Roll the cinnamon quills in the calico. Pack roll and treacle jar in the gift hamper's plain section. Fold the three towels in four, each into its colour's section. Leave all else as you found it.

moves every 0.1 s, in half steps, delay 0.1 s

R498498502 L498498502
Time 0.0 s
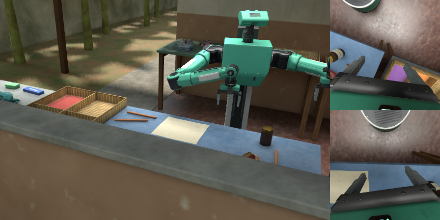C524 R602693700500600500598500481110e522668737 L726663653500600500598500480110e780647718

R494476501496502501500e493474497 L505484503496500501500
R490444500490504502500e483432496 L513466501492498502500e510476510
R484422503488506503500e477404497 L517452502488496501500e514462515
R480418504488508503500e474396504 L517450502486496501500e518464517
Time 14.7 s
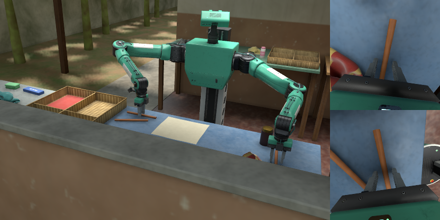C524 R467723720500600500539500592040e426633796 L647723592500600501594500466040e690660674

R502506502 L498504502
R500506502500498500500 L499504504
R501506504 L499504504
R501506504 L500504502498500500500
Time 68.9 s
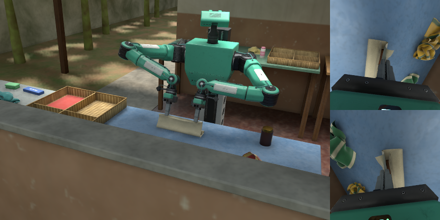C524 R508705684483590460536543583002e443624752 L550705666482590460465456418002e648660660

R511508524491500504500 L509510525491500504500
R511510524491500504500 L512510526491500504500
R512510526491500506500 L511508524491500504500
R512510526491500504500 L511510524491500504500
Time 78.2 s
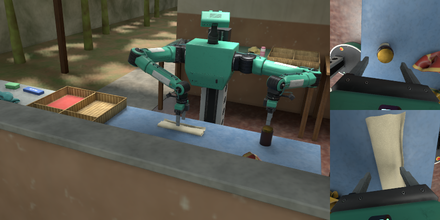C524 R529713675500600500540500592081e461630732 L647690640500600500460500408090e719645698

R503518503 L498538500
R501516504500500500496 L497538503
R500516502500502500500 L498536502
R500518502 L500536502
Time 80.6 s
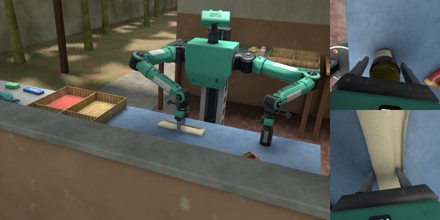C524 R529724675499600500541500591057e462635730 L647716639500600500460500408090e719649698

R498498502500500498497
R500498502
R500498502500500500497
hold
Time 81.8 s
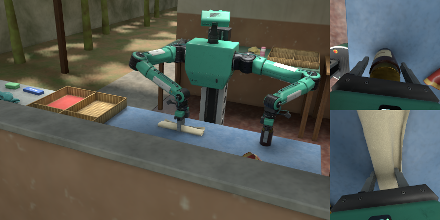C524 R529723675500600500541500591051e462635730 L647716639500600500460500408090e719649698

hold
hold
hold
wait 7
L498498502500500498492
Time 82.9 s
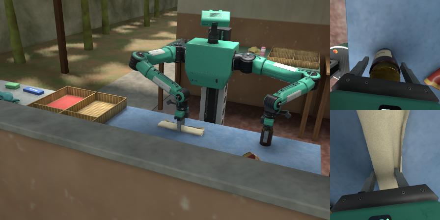C524 R529723675500600500541500591051e462635730 L647716639500600500460500408090e719649698

hold
L498498502500500500492
hold
L500498502500500500492
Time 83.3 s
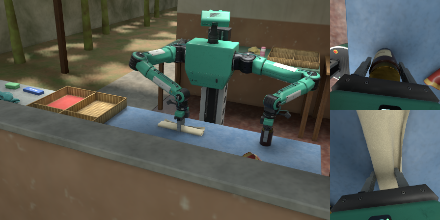C524 R529723675500600500541500591051e462635730 L647716639500600500460500408075e719649698

hold
L498496502500500500492
L498496502
L498496502498500500492
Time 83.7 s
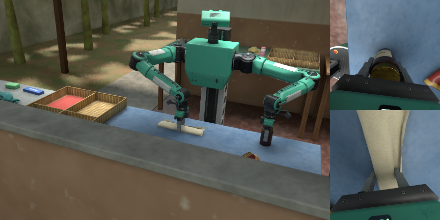C524 R529723675500600500541500591051e462635730 L647716639500600500460500408064e719649698

hold
L498496502500500500500
hold
hold
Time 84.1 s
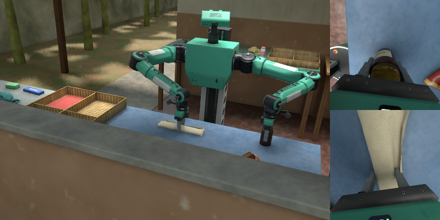C524 R529724675500600500541500591051e462635730 L647716639500600500460500408063e719649698

hold
hold
hold
hold
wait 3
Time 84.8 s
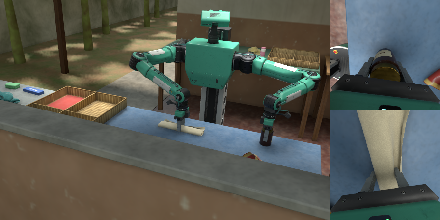C524 R529723675500600500541500591051e462635730 L647716639500600500460500408063e719649698

hold
hold
L500496502
hold
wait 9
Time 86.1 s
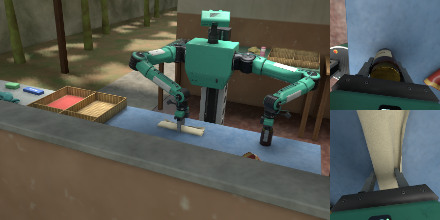C524 R529723675500600500541500591051e462635730 L647716639500600500460500408063e719649698

hold
hold
hold
hold
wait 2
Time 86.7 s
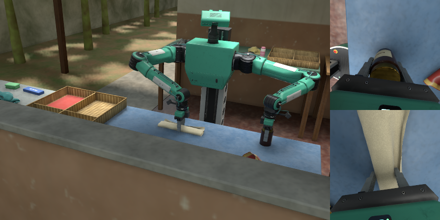C524 R529723675500600500541500591051e462635730 L647716639500600500460500408063e719649698

hold
hold
hold
hold
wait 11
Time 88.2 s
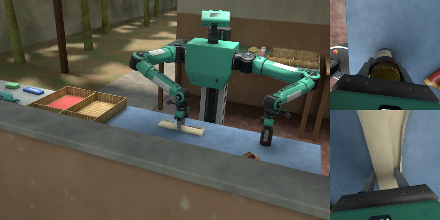C524 R529723675500600500541500591051e462635730 L647716639500600500460500408063e719649698

hold
hold
hold
hold
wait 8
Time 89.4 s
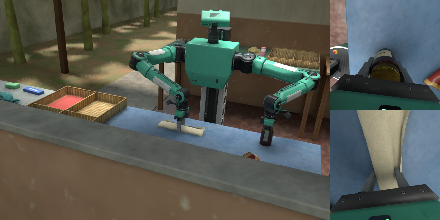C524 R529723675500600500541500591051e462635730 L647716639500600500460500408063e719649698

hold
hold
hold
hold
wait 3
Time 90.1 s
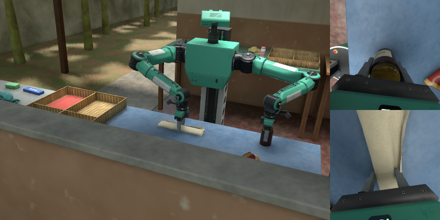C524 R529723675500600500541500591051e462635730 L647716639500600500460500408063e719649698

hold
hold
hold
hold
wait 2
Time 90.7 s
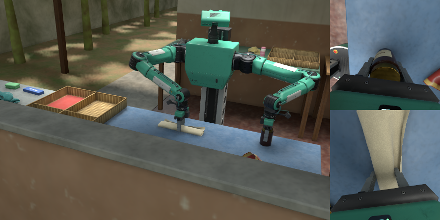C524 R529723675500600500541500591051e462635730 L647716639500600500460500408063e719649698

hold
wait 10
R501480504 L498480502
R501464506 L498462502
R499456504 L498454502
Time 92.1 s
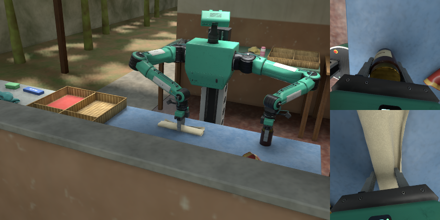C524 R530721675500600500541500591051e461633731 L647714639500600500460500408063e719648698

R498458502498502500500 L497454503
R496462501500508500500 L485458505
R495468503500512500500e499480504 L473466508
R495470503500516500500e499478504 L469468509
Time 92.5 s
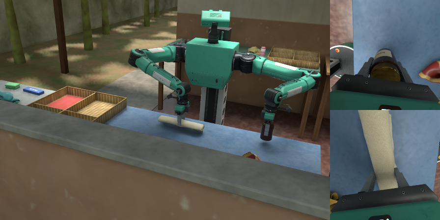C524 R529713675500600500545500590051e460629732 L645705640500600500460500408063e718648697

R495468503500516500500 L470466511
R495468503500516500500 L470466511
R495470503500516500500 L470468511
R495470503500516500500 L469468509
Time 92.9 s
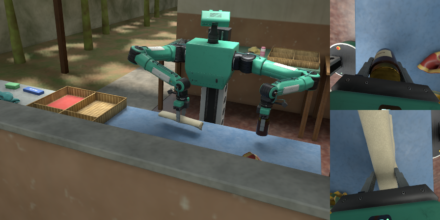C524 R528706676500600500555500583051e460625734 L639699641500600500460500408063e715648693

R495472505500516500500 L472470510
R493478506500520500500 L472478510
R491484506500524500500 L470486511e484498481
R489488504500526500500 L470488511e481496480
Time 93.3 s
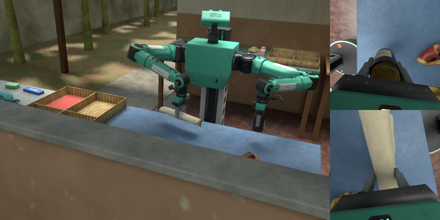C524 R527701676500600500567500575051e459622735 L632694643500600500460500408063e712648690

R487488507500526500500e495490507 L470488511
R487488507500526500500e495488507 L468488511
R489488506500526500500e497492507 L468488511
R491488506500526500500e497494505 L468488511
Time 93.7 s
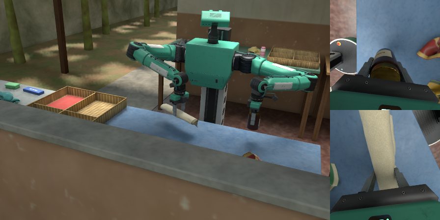C524 R524699677500600500580500560051e457620737 L626693645500600500460500408063e708648686

R491488504500526500500e495494505 L470488511
R489488504500526500500e495494505 L468488511
R487490507500526500500e495496507 L468490511
R489486506500526500500e495494507 L467488509
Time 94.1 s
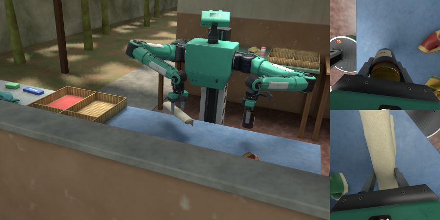C524 R522697677499600500590500543051e456618739 L619692647500600500460500408063e703648682

R489486506500526500500e495494507 L470490511
R489486506498526500500e495492507 L470490511
R489488506500526500500e495494507 L468488513
R489488506500526500500e495494507 L468488513
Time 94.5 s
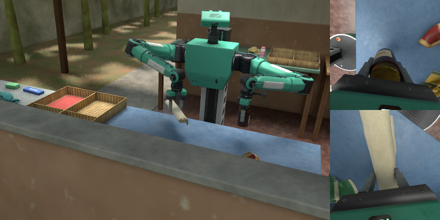C524 R520694678499600500597501524051e455616741 L612690648500600500460500408063e698649678

R489488506500526500500e495494507 L470488511
R489486504500526500500e495492507 L470488511
R489488504500526500500 L468490511
R489488506500526500500 L468490511
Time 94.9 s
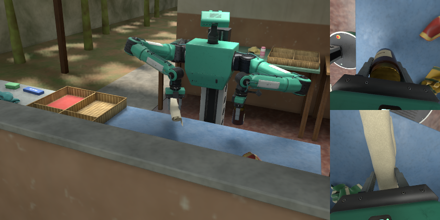C524 R518692679499600500600501504051e454614743 L605689650500600500460500408063e693649674

R489488506500526500500 L470488511
R489488506500526500500 L470488511
R489488506500526500500 L468488511
R491488506498526500500 L468490511
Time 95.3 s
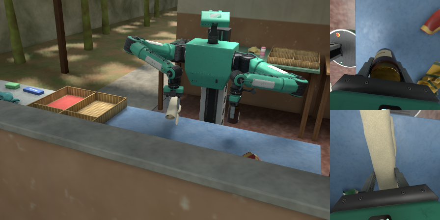C524 R516690680499600501599501484051e453613745 L599687652500600500460500408063e687649671

R491488506498526500500e497488507 L470490511
R491488506500526500500e499488506 L470488513
R491488504500524498500 L472488512
R493490504500514500500 L481492508
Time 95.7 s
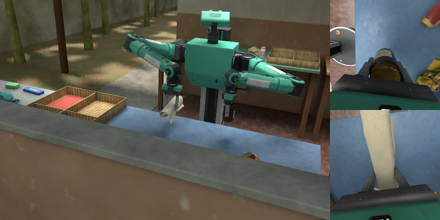C524 R514688681499600500593501464051e452610747 L592686654500600500460500408063e681649668

R497494503500504500500
hold
hold
hold
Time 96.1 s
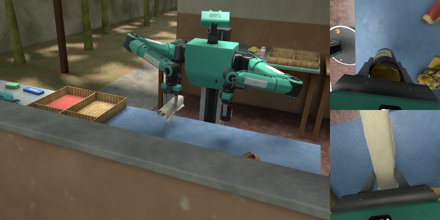C524 R513687681500600500592501461051e452610747 L591686655500600500460500408063e681649667

hold
hold
hold
L501496504
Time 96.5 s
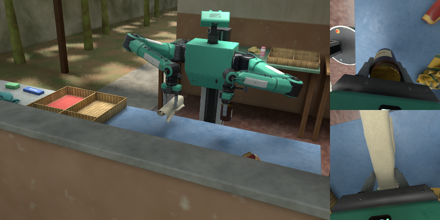C524 R513687681500600500592501461051e452610747 L590686655500600500460500408063e681649667

hold
hold
hold
hold
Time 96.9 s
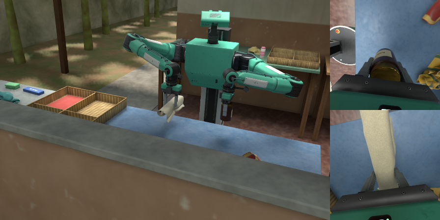C524 R513687681500600500592501461051e452610747 L591686655500600500460500408063e681649667

hold
hold
hold
hold
hold
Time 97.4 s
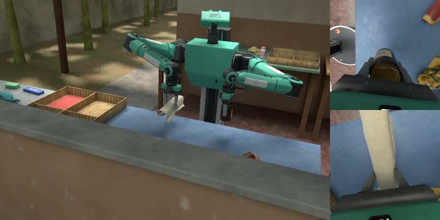C524 R513687681500600500592501461051e452610747 L591686655500600500460500408063e681649668

hold
hold
hold
hold
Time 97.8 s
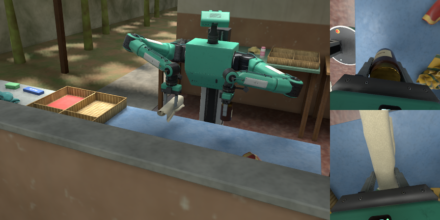C524 R513687681500600500592501461051e452610747 L591686655500600500460500408063e681649667

hold
hold
hold
hold
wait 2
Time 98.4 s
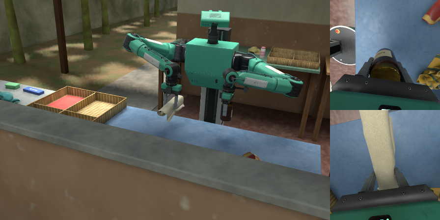C524 R513687681500600500592501461051e452610747 L591686655500600500460500408063e681649667

hold
hold
hold
hold
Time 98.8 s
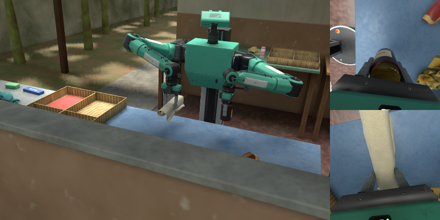C524 R513687681500600500592501461051e452610747 L591686655500600500460500408063e681649667

hold
hold
hold
hold
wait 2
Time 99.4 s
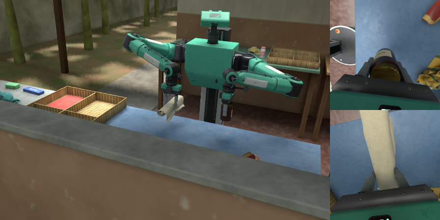C524 R513687681500600500592501461051e452610747 L591686655500600500460500408063e681649667

hold
hold
hold
hold
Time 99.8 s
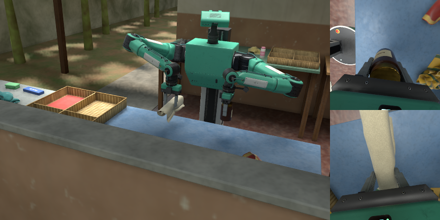C524 R513687681500600500592501461051e452610747 L591686655500600500460500408063e681649667

hold
hold
hold
hold
